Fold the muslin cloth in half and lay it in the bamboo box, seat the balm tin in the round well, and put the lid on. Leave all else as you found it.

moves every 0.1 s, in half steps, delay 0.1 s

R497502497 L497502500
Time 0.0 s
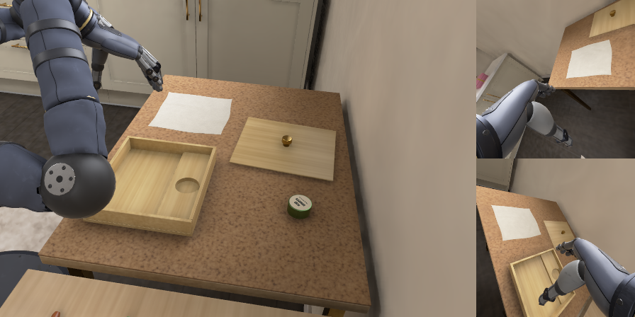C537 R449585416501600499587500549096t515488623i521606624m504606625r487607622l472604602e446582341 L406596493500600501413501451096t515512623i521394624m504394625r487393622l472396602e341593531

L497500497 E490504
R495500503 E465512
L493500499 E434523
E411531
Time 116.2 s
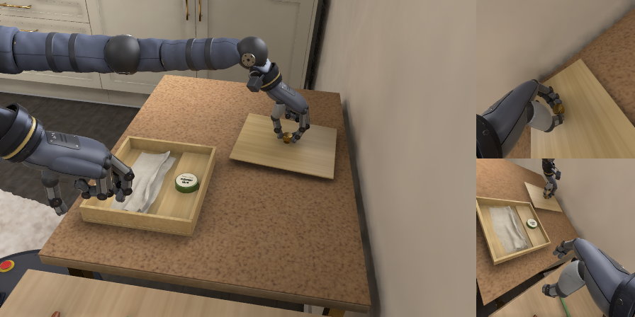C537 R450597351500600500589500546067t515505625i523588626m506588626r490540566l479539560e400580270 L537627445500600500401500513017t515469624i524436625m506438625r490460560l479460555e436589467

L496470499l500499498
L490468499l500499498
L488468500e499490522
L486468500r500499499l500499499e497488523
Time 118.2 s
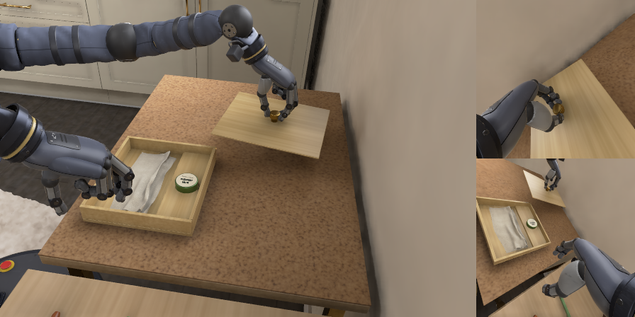C537 R450597351500600500589500546067t515505625i523588626m506588626r490540566l479539560e400579270 L526611443500600500402500519016t515469624i525436625m505438625r490457556l478458551e434586479

L477496491500510500500
L475496491500510502500i497515495m500510496
L472496489500510502500
L470496490500512500500
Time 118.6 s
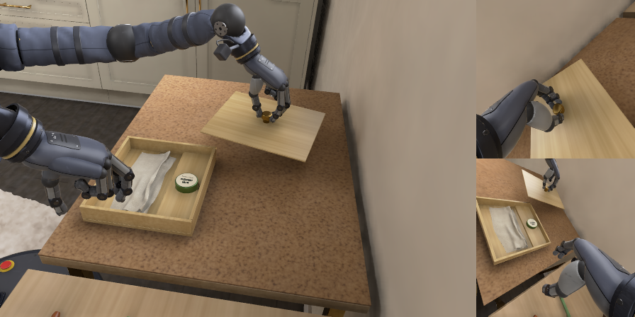C537 R450597351500600500589500546067t515505625i523588626m506588626r490540566l479539560e400579270 L521610440500600500404500527016t515469624i525437625m505438625r490457556l478458551e433588483

L470496488500512500500
L468496486500512500500
L468496484498514500500
L466496484498514500500
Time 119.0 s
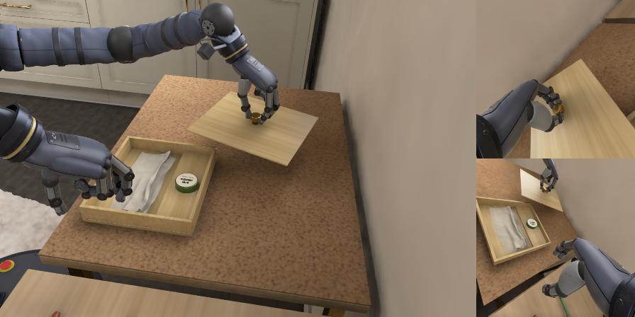C537 R450597351500600500589500546067t515505625i523588626m506588626r490540566l479539560e400579270 L514610437500600500407500536016t515469624i525437625m505438625r490457556l478458551e431591488

L466496484500516500500e492506517
L463498481500520502500e494500515
L463498477500524502500
L460498475500526500500
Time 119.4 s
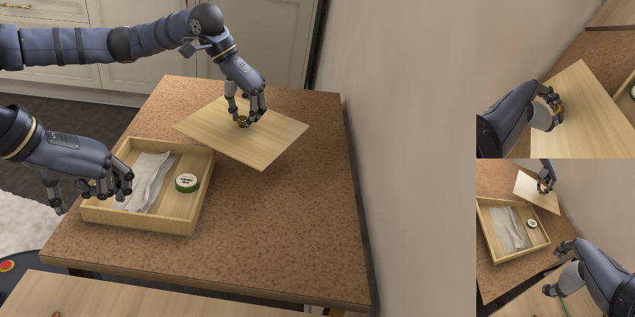C537 R450597351500600500589500546067t515505625i523588626m506588626r490540566l479539560e400579270 L507610433500600500412500548016t515469624i525437625m505438625r490457556l478458551e429593491

L458498475500528500500
L458498475500528500500
L458500471498528500500
L456500469498528502500
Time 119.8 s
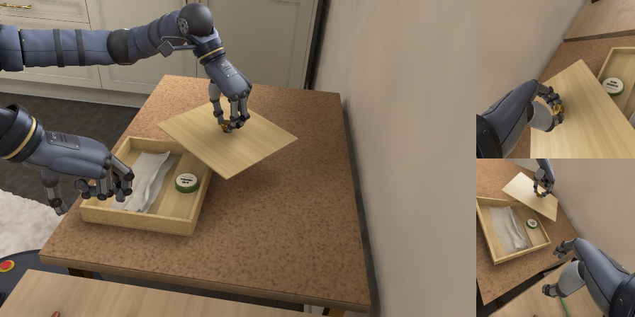C537 R450597351500600500589500546067t515505625i523588626m506588626r490540566l479539560e400579270 L498610427500600500425500566016t515469624i525437625m505438625r490457556l478458551e428595493

L456498469500528502500
L456498469500528500500
L458500469500528500500
L458500471500528500500
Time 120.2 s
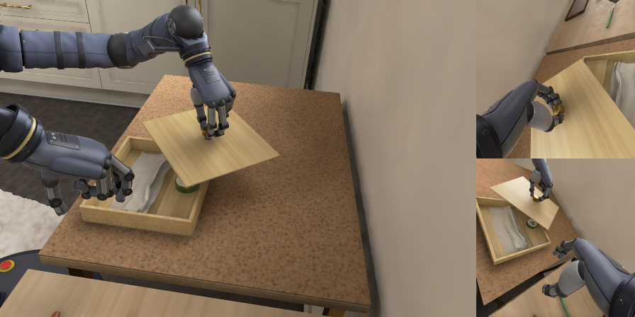C537 R450597351500600500589500546067t515505625i523588626m506588626r490540566l479539560e400579270 L488610420500600500441500581016t515469624i525437625m505438625r490457556l478458551e428597493

L460498471500528502500t503476491i496516494
L462498473500528502500
L462500475498528500500
L465500476498526500500
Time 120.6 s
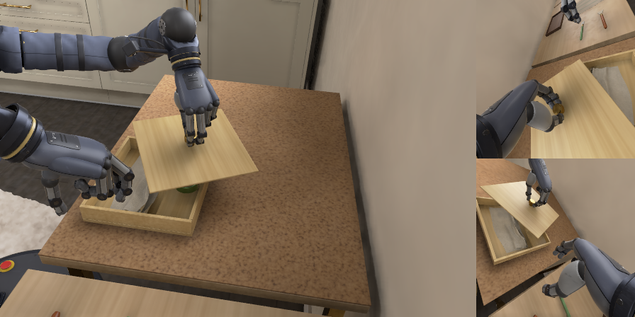C537 R450597351500600500589500546067t515505625i523588626m506588626r490540566l479539560e400579270 L479610414500600500460500592016t515469624i523436625m505439625r490457556l478458551e429599491

L469500478500526500500
L473500481500524500500
L474502483500520500500
L476502485500516500500
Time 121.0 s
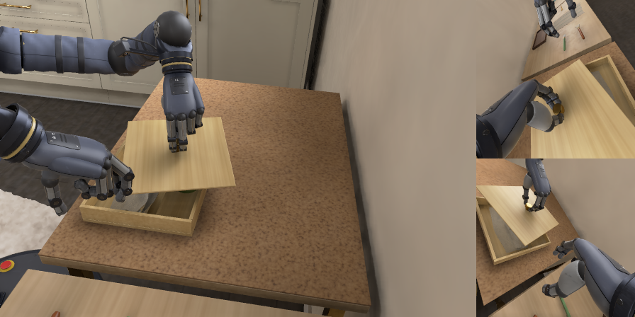C537 R450597351500600500589500546067t515505625i523588626m506588626r490540566l479539560e400579270 L473611409500600500478500598016t515469624i523436625m505439625r490457556l478458551e429600489

L478502487500514502500
L480502488500512502500
L483504490500510500500
L483504490500510500500
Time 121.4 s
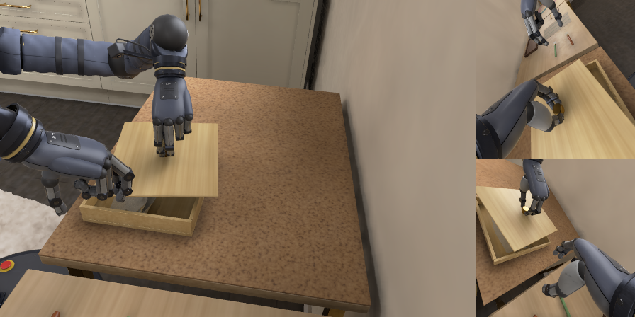C537 R450597351500600500589500546067t515505625i523588626m506588626r490540566l479539560e400579270 L468612406500600500488500599016t515469624i523436625m505439625r490457556l478458551e430602487

L485504490500510500500
L487504492500510500500
L487504494500510500500
L487504494500508500500
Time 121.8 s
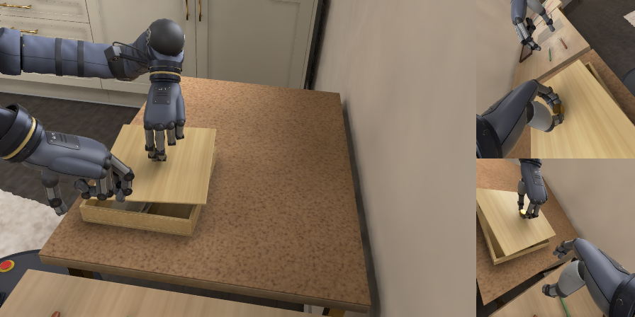C537 R450597351500600500589500546067t515505625i523588626m506588626r490540566l479539560e400579270 L465613404500600500496500600016t515469624i523436625m505439625r490457556l478458551e430603486

L489504495500506500500
L494502497500506500500t502476491
L496502497500506500500e500496502
L496502497500506500500
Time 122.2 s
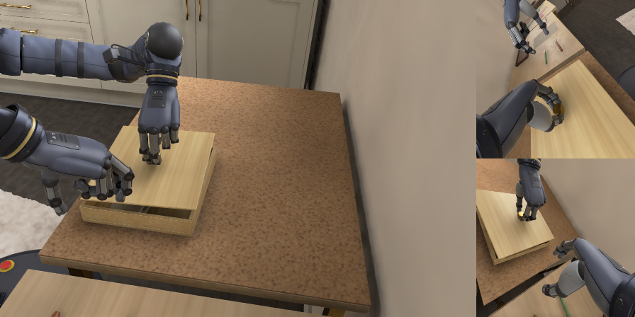C537 R450597351500600500589500546067t515505625i523588626m506588626r490540566l479539560e400579270 L463614403500600500502500600016t515469624i523436625m505439625r490457556l478458551e430604485

L494500499
L496500499
hold
hold
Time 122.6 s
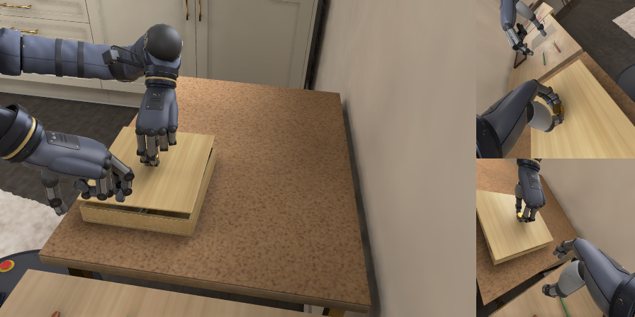C537 R450597351500600500589500546067t515505625i523588626m506588626r490540566l479539560e400580270 L462615402500600500504500600016t515469624i523436625m505439625r490457556l478458551e430603485

L500500500
L500502500498502500500
L500504502
L500504502t501476491m501509497
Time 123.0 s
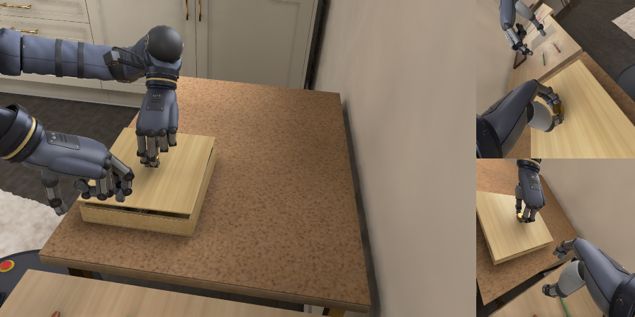C537 R450597351500600500589500546067t515505625i523588626m506588626r490540566l479539560e400579270 L462616402500600500505500600016t515469624i523436625m505439625r490457556l478458551e430604485

L500506500498502500500
L500506500
L500506502
L500506502
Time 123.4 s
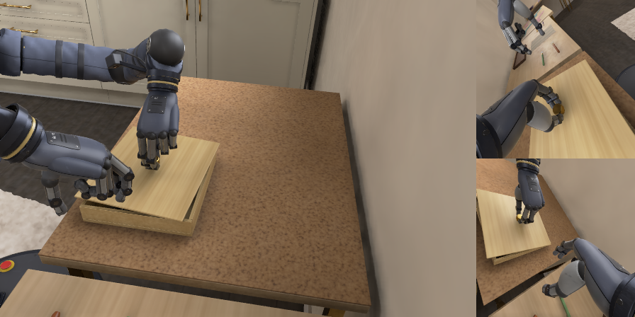C537 R450597351500600500589500546067t515505625i523588626m506588626r490540566l479539560e400580270 L463617402500600499505501600016t513469624i523436625m506438626r490457556l478458551e429605486

L500504500498502500500
L500502500
hold
hold
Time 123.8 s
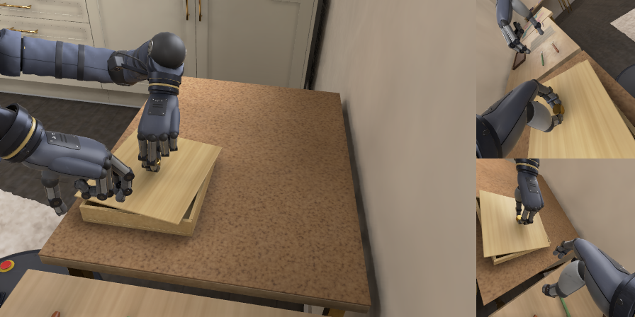C537 R450597351500600500589500546067t515505625i523588626m506588626r490540566l479539560e400580270 L463618402499600498506502600016t513469624i523437625m506438626r490457556l478458551e429606486

Lt505476491m500510495
hold
hold
hold
L500498500
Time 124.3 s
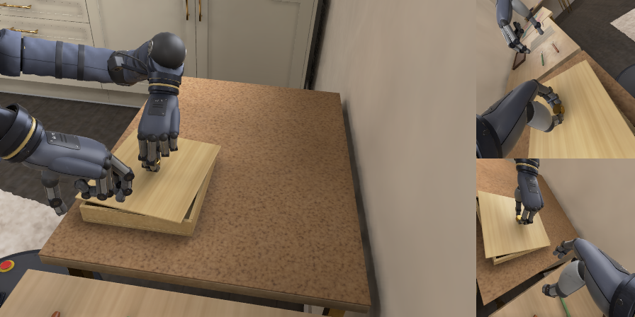C537 R450597351500600500589500546067t515505625i523588626m506588626r490540566l479539560e400580270 L463619402500600498506502600017t514469624i523436625m507438625r490457556l478458551e429606486

hold
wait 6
L500498500500498500500
L500498500500496500500
L498498500500496502500
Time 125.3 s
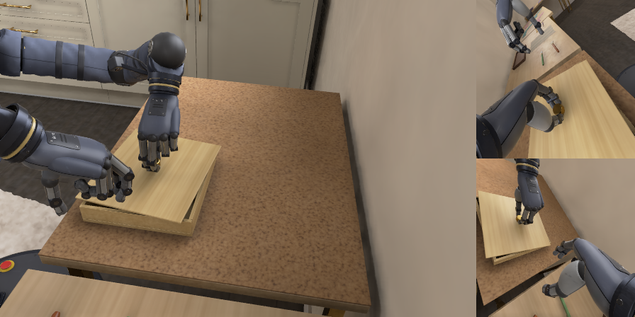C537 R450597351500600500589500546067t515505625i523588626m506588626r490540566l479539560e400580270 L463618402500600498506502600017t514469624i523436625m507438625r490457556l478458551e429606486

L498498500498496502500
L498496500498494500500
L500496502500492500500
L500496500500492500500t505476491
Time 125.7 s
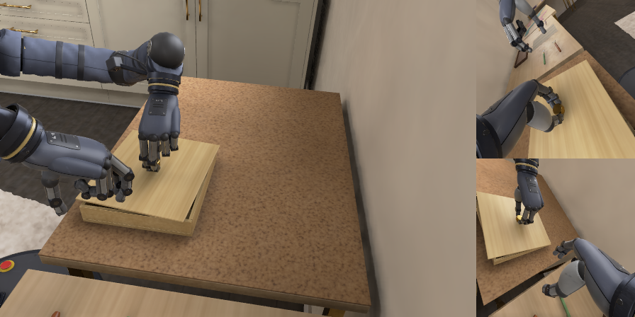C537 R450597351500600500589500546067t515505625i523588626m506588626r490540566l479539560e400580270 L463618402499600497502503600017t514469624i523436625m507438625r490457556l478458551e429607486

L500498500498494500500
L500498500498494500500
L500498500498494500500
L498498500500496500500
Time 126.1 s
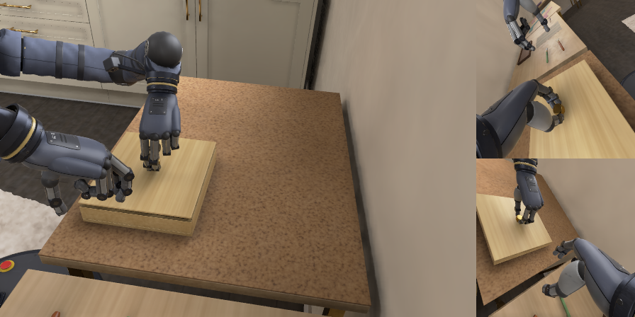C537 R450597351500600500589500546067t515505625i523588626m506588626r490540566l479539560e400580270 L463618402499600496496504600017t515469624i523436625m507438625r490457556l478458551e428607487

L498498500500498500500
L498498500500498500500
hold
L500498502
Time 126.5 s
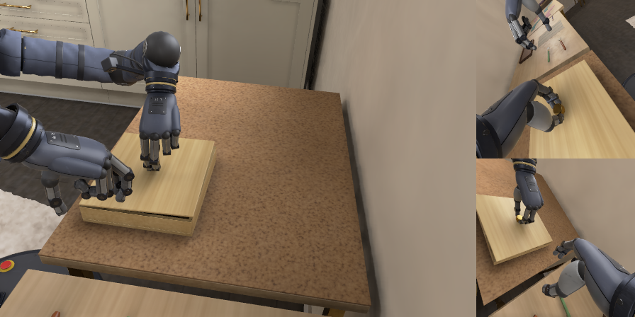C537 R450597351500600500589500546067t515505625i523588626m506588626r490540566l479539560e400580270 L463618402499600496494504600017t515469624i523436625m507438625r490457556l478458551e428607488

hold
hold
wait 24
L498498500500502500500
hold
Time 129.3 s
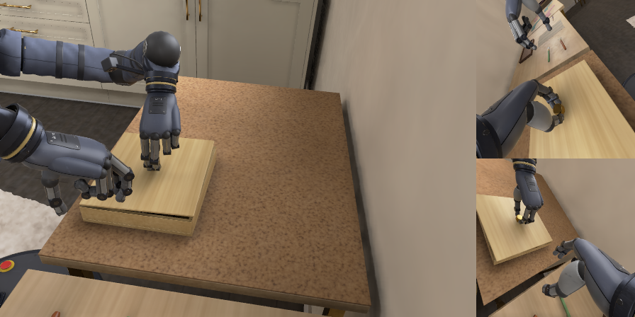C537 R450597351500600500589500546067t515505625i523588626m506588626r490540566l479539560e400580270 L463618402499600496494504600017t515469624i523436625m507438625r490457556l478458551e428607488

hold
L500498500498502500500
Li499515494m499510495
L500498500500502500500
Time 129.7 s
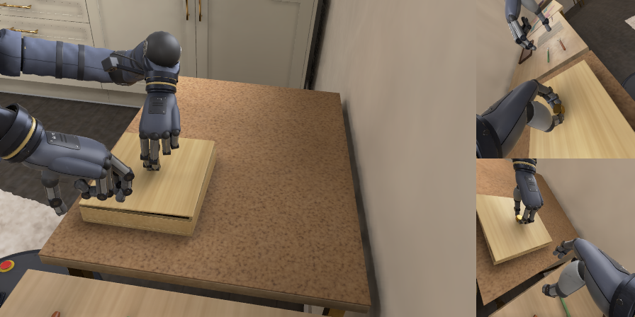C537 R450597351500600500589500546067t515505625i523588626m506588626r490540566l479539560e400580270 L463618402499600496495504600017t515469624i523436625m507438625r490457556l478458551e428607488

hold
L500498500500502500500
hold
L500500500500502500500
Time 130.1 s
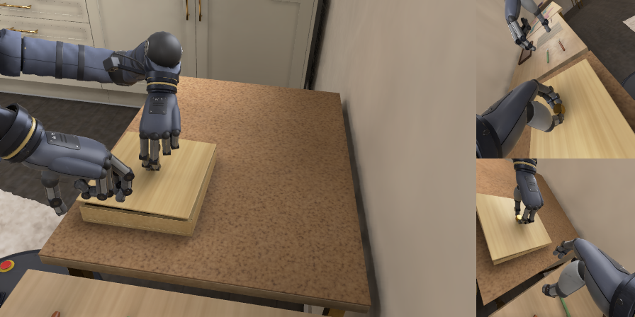C537 R450597351500600500589500546067t515505625i523588626m506588626r490540566l479539560e400580270 L463618402499600496497504600016t515469624i525437625m507439624r490457556l478458551e428607488

hold
L500502500
hold
L500502500
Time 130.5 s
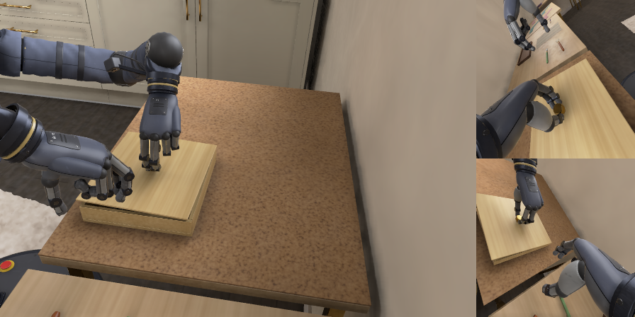C537 R450597351500600500589500546067t515505625i523588626m506588626r490540566l479539560e400580270 L463619402498600496498504600016t515469624i525437625m507439624r490457556l478458551e428608487

L500502500
hold
L498500500i496515495m499509497
L498500500
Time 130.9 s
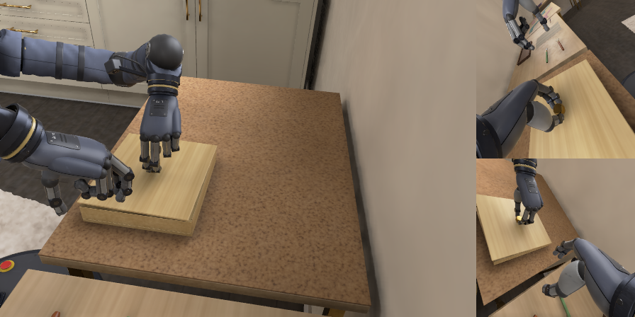C537 R450597351500600500589500546067t515505625i523588626m506588626r490540566l479539560e400580270 L463619402498600496498504600016t515469624i525437625m507439624r490457556l478458551e428608487

L500500500
hold
L500500500
hold
hold
hold
L500498502
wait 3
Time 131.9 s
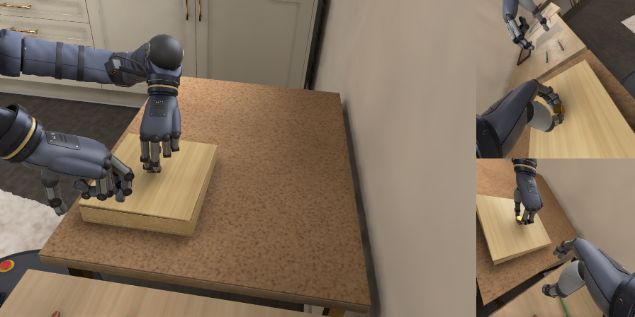C537 R450597351500600500589500546067t515505625i523588626m506588626r490540566l479539560e400580270 L463619402498600496498504600016t515469624i524436625m506439625r490457556l478458551e428608487

L500498500500498500500
L500498500500496500500
hold
L500498500500498500500
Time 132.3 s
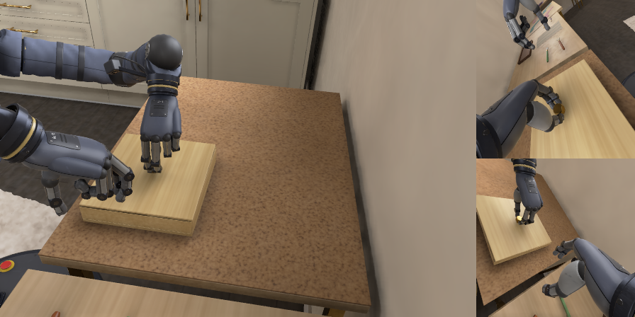C537 R450597351500600500589500546067t515505625i523588626m506588626r490540566l479539560e400580270 L463620402499600496496504600016t516469624i524436625m506439625r490457556l478458551e428608488

L500498500500498500500
L500498500500496500500
hold
L498498500500498500500
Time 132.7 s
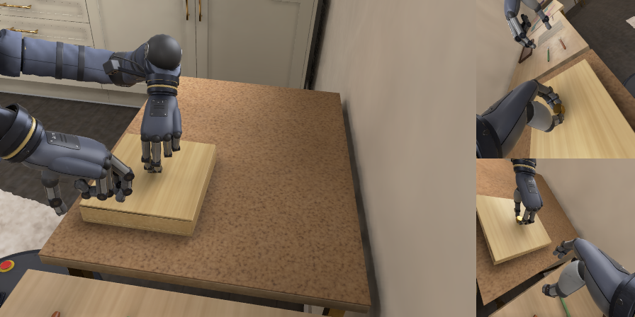C537 R450597351500600500589500546067t515505625i523588626m506588626r490540566l479539560e400580270 L463620402499600496494504600016t515469624i524436625m506439625r490457556l478458551e428608488

L500498500500498500500
L500498502500496500500
hold
L500498500500498500500
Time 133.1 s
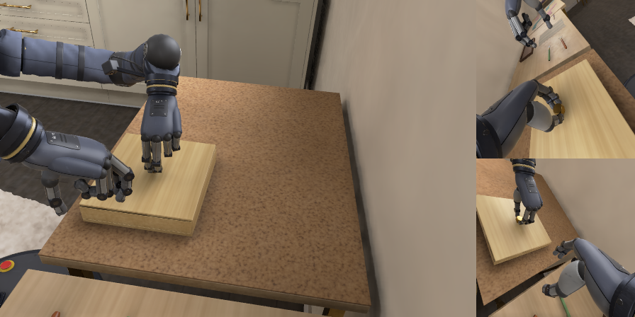C537 R450597351500600500589500546067t515505625i523588626m506588626r490540566l479539560e400580270 L463620403499600496492504600016t515469624i524436625m506439625r490457556l478458551e428608488

L500498500500496500500
hold
hold
hold
L500498500500502500500
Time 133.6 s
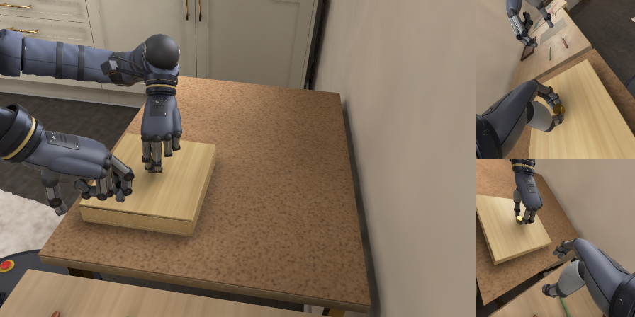C537 R450597351500600500589500546067t515505625i523588626m506588626r490540566l479539560e400580270 L463620403499600496490504599016t515469624i524436625m506439625r490457556l478458551e427608489

hold
hold
L500498500500502500500
hold
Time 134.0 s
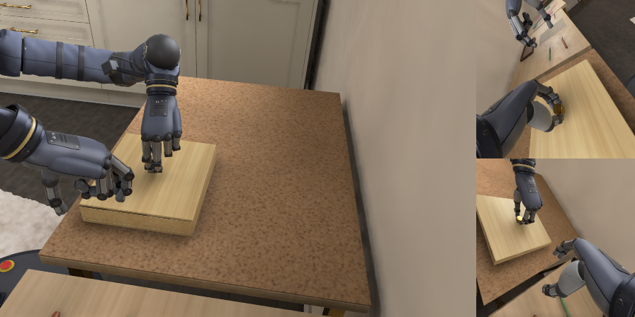C537 R450597351500600500589500546067t515505625i523588626m506588626r490540566l479539560e400580270 L463620403499600496492504600016t515469624i524436625m506439625r490457556l478458551e428608488

hold
L498498500500502500500
L498500500
L500500500
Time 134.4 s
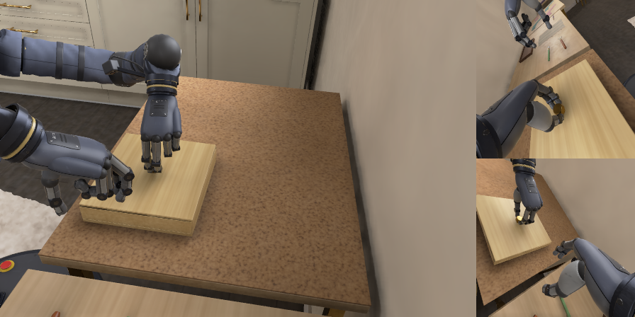C537 R450597351500600500589500546067t515505625i523588626m506588626r490540566l479539560e400580270 L463620403498600496493504600016t515469624i524436625m506439625r490457556l478458551e428608488

hold
hold
L500500500
hold
L500502500
hold
L500504500
L500506500
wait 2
L500504500
L500502500
L500500500
hold
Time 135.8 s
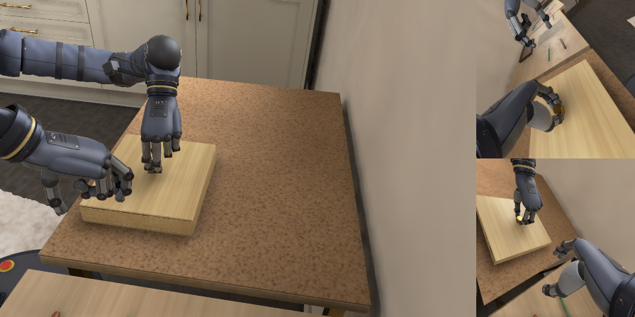C537 R450597351500600500589500546067t515505625i523588626m506588626r490540566l479539560e400580270 L463620403498600496493504600016t515469624i524436625m506439625r490457556l478458551e428609488

hold
L500500500500502500500
hold
hold
L500500500500502500500
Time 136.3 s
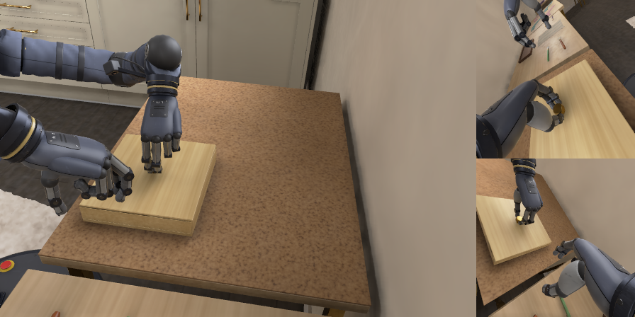C537 R450597351500600500589500546067t515505625i523588626m506588626r490540566l479539560e400580270 L463620403498600496494504600016t515469624i524436625m506439625r490457556l478458551e428608488

hold
L500500500500502500500
hold
hold
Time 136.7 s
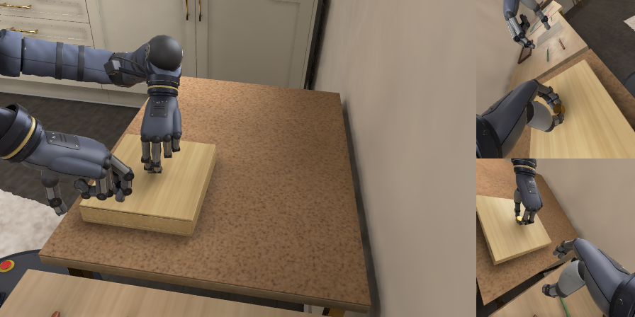C537 R450597351500600500589500546067t515505625i523588626m506588626r490540566l479539560e400580270 L463620402498600496496504600016t516469624i524436625m506439625r490457556l478458551e428608488

L500500500500502500500
hold
L500500500500502500500
hold
L500500500500502500500
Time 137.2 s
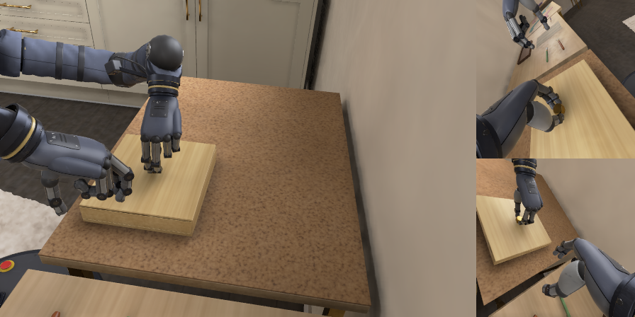C537 R450597351500600500589500546067t515505625i523588626m506588626r490540566l479539560e400579270 L463620402498600496497504600016t516469624i524436625m506439625r490457556l478458551e428608487

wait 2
L500502500
hold
L500504500
L500506500
hold
L500508500t502476491i498516494
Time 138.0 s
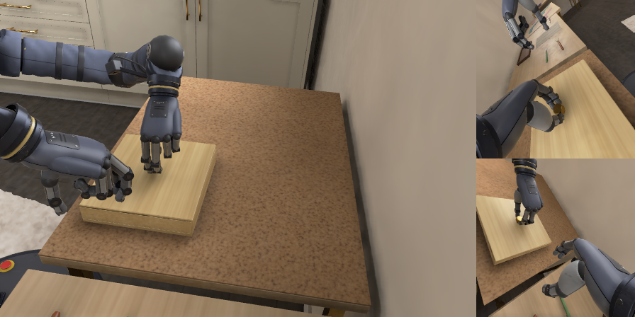C537 R450597351500600500589500546067t515505625i523588626m506588626r490540566l479539560e400579270 L463620402499600495498504600016t516469624i524436625m506439625r490457556l478458551e428609487

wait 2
L500506502
L500502502
L500500500
L500498500
hold
L500498500500502500500
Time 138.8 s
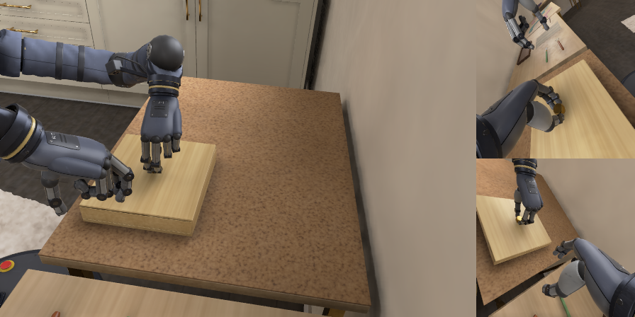C537 R450597351500600500589500546067t515505625i523588626m506588626r490540566l479539560e400580270 L463620402498600496498504600016t516469624i525437625m506439625r490457556l478458551e428608487

hold
L498496500
L498496500500502500500
hold
